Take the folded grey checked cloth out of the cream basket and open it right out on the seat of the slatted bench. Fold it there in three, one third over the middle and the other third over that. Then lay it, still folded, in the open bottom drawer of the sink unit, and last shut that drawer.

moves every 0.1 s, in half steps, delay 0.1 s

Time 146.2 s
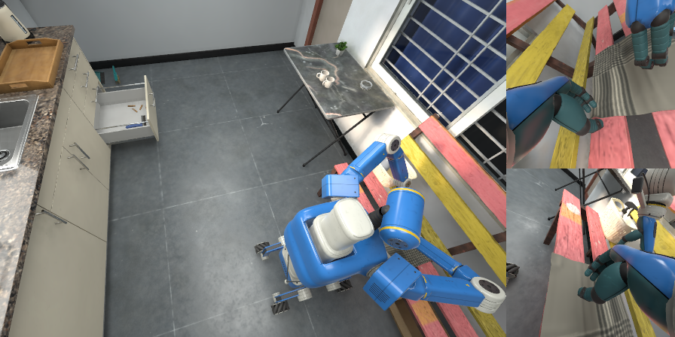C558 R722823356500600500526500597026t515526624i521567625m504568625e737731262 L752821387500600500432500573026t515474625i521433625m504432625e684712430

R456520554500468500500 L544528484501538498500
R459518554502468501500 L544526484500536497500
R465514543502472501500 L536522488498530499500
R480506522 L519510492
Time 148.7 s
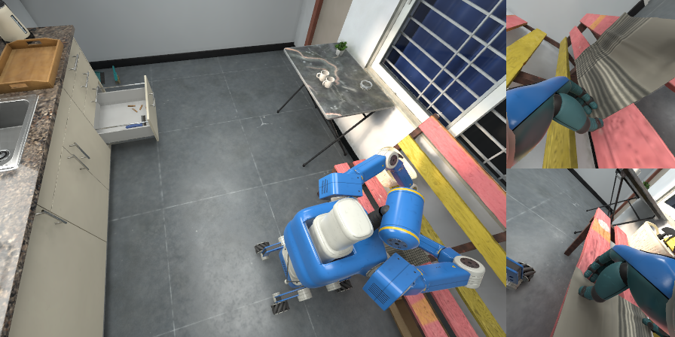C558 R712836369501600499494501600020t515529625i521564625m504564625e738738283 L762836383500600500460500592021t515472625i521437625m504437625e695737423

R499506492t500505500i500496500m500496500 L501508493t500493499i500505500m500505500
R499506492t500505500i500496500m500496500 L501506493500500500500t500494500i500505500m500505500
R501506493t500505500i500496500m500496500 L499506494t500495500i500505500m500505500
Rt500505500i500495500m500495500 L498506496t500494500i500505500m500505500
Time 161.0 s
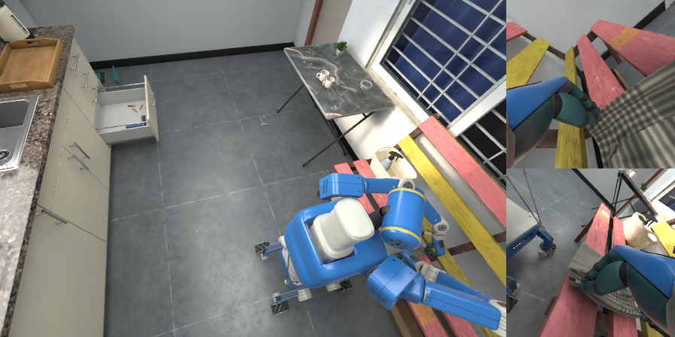C558 R729827309500600497490503599000t514536626i521547624m504547625e726710242 L779827323501600497458503591000t515461625i522449626m504452626e707744386

hold
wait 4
Re502496510
hold
R500496503e503494513 L497496503
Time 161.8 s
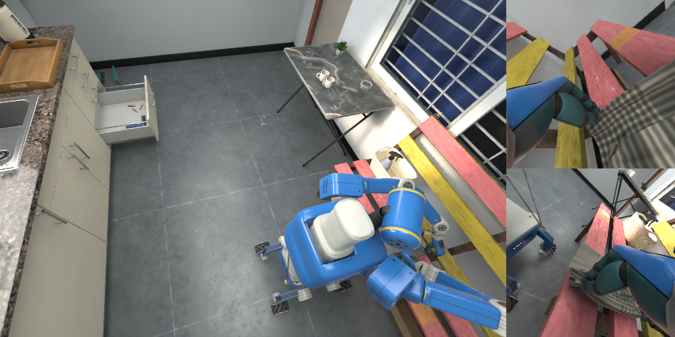C558 R729827309499600497490503599000t514536626i521547624m504547625e726709243 L779827323501600497458503591000t515461625i522449626m504452626e707745386

R496490515496500499500e506484528 L495490516495500496500
R489482532490502497500e510470554 L491482534489498494500
R485480547484500497500e512464577 L488480547485498493500
R485484550481500498500 L485482550482500493500
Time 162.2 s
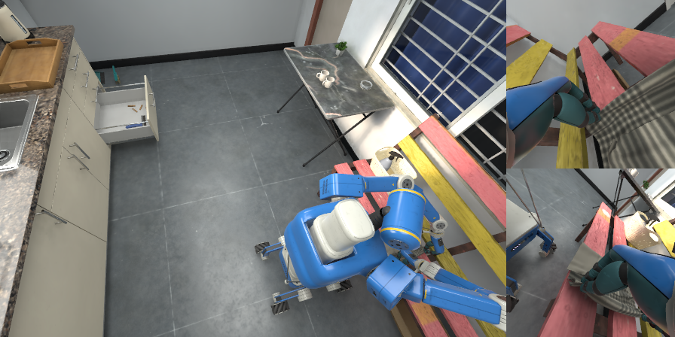C558 R729826311499600495491505599000t514536626i521547624m504547625e727706249 L778826325502600495458505591000t515461625i522449626m504451626e707743392

R485492550481500498500 L485492550481500492500
R485500550480500496500 L487500551481500492500
R486506548481500498500 L485508550482500493500
R486512548481500498500 L486512548482500493500
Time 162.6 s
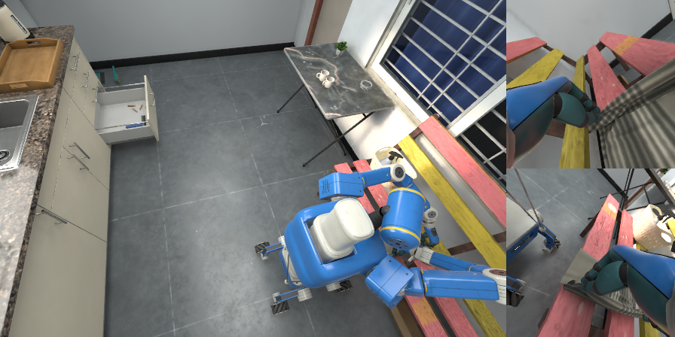C558 R726824322502598480491520598000t514536626i521547624m504547625e728699270 L775824336509598482458520588000t515461625i522449626m504451626e702746408

R488520547481502498500 L487520544484500492500
R490524544481500498500 L489524542482500490500
R491526536483500499500 L489528535484500492500
R491526526486500499500 L490528528487500494500
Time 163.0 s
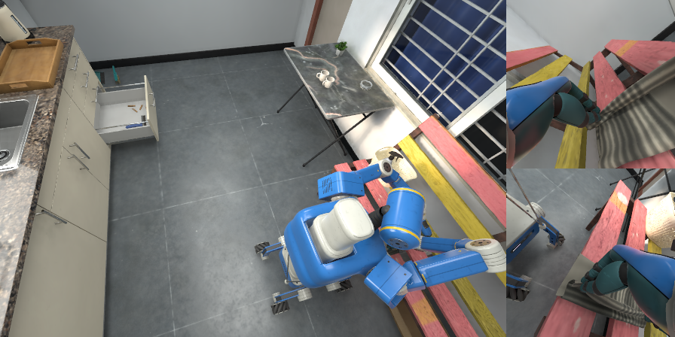C558 R724828330503595468492532594000t514536626i521547624m504547625e725698295 L773828343514595472459532586000t515461625i522449626m504451626e695758420

R492528519488500498500 L492526519488500496500
R493520512494500498500 L497518513491500495500
hold
L498498499
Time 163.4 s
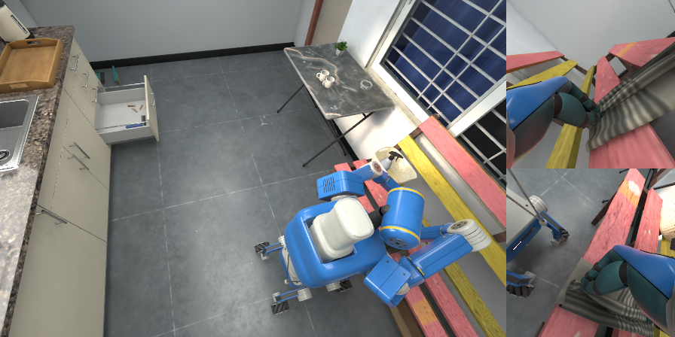C558 R722834335504591459492542591000t514536626i521547624m504547625e720701310 L772834349518591462461542582000t515461625i522449626m504451626e689768423

R500496497500500500500
hold
R498498499
hold
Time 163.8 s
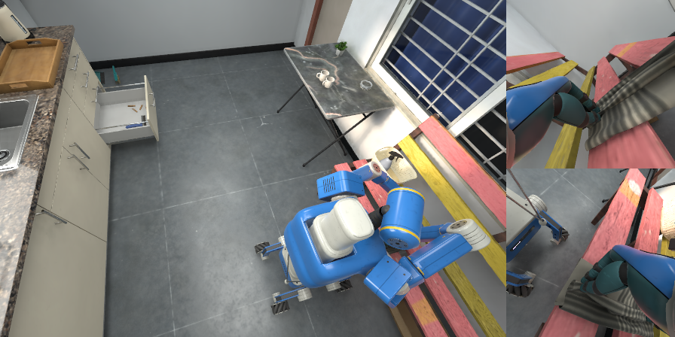C558 R722834335505591459492542591000t514536626i521547624m504547625e720701311 L772834349519590461461543582000t515461625i522449626m504451626e689769423

hold
L500498497
hold
L501498498
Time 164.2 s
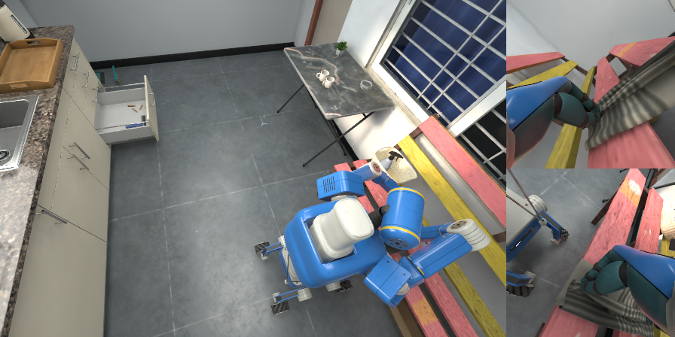C558 R722834335505591459492542591000t514536626i521547624m504547625e720701310 L772834349519590461461543582000t515461625i522449626m504451626e689769423

hold
hold
hold
R500496500504500501500 L500496497506500502500
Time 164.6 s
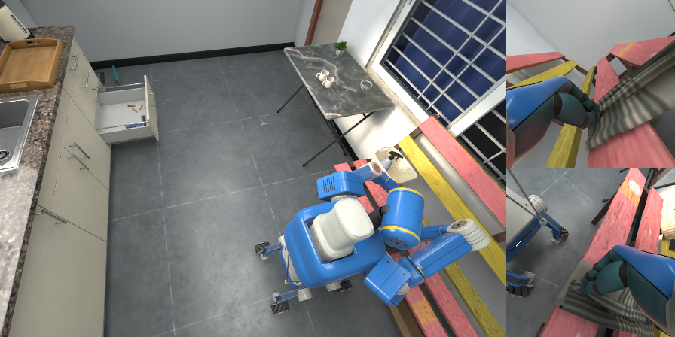C558 R722834335505591459492542591000t514536626i521547624m504547625e720701310 L772834349519590461461543582000t515461625i522449626m504451626e689769422

R501494498509500502500t502513496i500498499m500500499 L500496497511500506500t500492497i499504498m500500499
R503496497513500503500t501502498i501512502m500510500 L501496496515500507500t500502499i499494500m500490500
R500498497515500504500t501492498i500518501m500516500 L500496497516500508500t500511499i499488500m500488498
R498496499520500504500t501490499i500519502m500514500 L500494497521500509500t500512500i500483500m500484500
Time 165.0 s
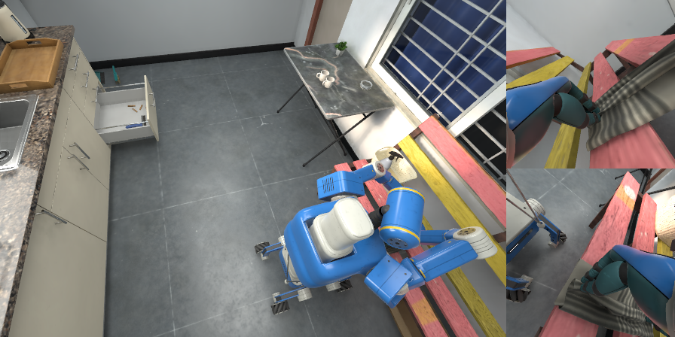C558 R722834336503594465491535593000t514537625i521551626m504553625e724702304 L772834349515594468460535585000t515463624i521448626m504447625e692764421

R498496499529500503500i500514499m500512500 L498496499527500511500i500484499m500489500
R498498499534500502500i500506499m500506500e548572343 L498496499533500514500i500492499m500493501
R500498500534500502500 L499496502533500514500
R499498504532500502500 L497494507528500513500i500501500
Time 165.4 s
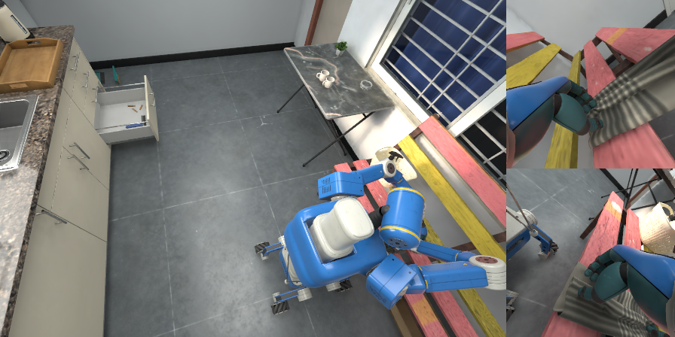C558 R722834336500599484491516598025t515527625i521567626m504567625e734712279 L772834349506599487458514589026t515474625i521432625m504433625e698752416

R497498510526500500500 L496496515522500510500
R494498521516500500500 L494496523
R493498528 L492498529
R491498534 L491498534500500500500
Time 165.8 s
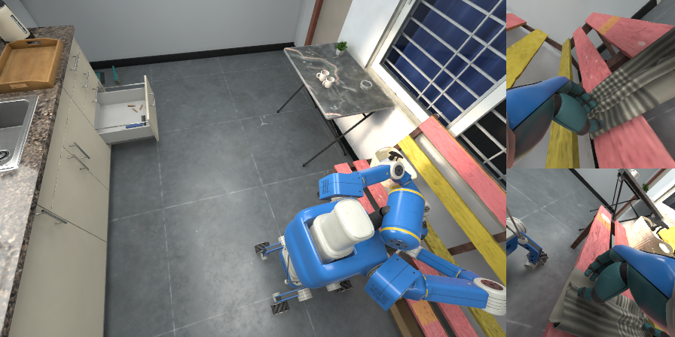C558 R721834340499600499490501600026t515526625i521567626m504567625e736724261 L771834353500600500457500590026t515474625i521433626m504433625e702743410

R489498535 L489498532
R489498532 L489498532
R490496531500502500500 L491496534
R493486525500508500500 L492486532
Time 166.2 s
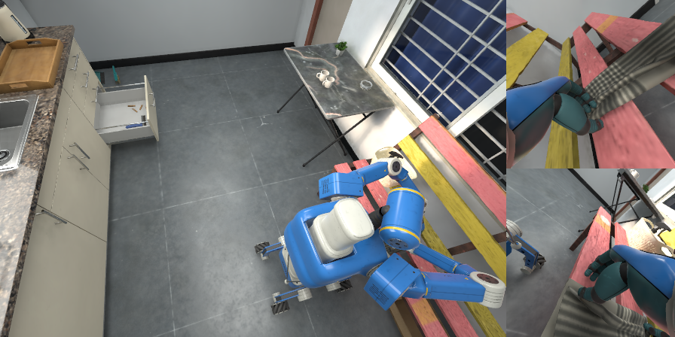C558 R719834347499600499491501600026t515526625i521567626m504567625e737726267 L769834360500600500457500590026t515474625i521433626m504433625e699743415

R493472518500514500500 L492474532
R495452506500524500500 L495458532
R497438497501530498500 L496446533
R498430496501534498500e490472468 L496438533
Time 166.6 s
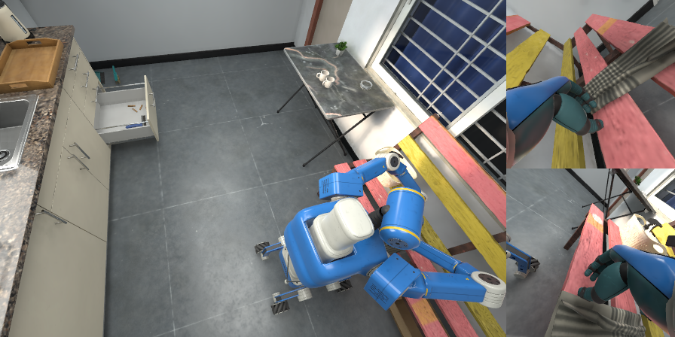C558 R718827349499600499503501600026t515526625i521567626m504567625e737725266 L768828367500600500457500590026t515474625i521433626m504433625e697739420

R498434496500532500500 L495442532
R497458497500522500500 L496462520
R498484499
hold
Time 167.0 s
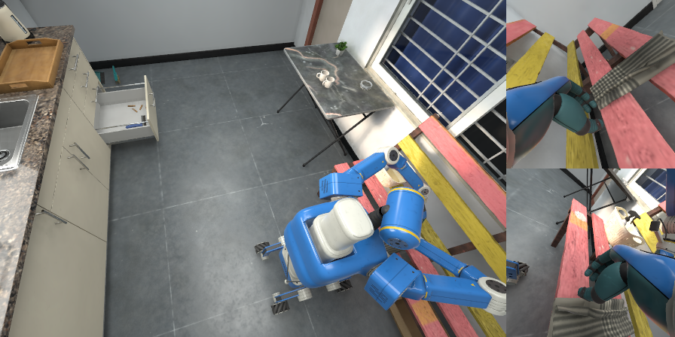C558 R718817349499600500522501597026t515526625i521567626m504567625e735720261 L767819372500600500457500590026t515474625i521433626m504433625e693732425

hold
R501512486498486499500 L505508478500502500500
R503526474500474500500 L509518454500504500500
R507536467500470500500 L512526440502506501500
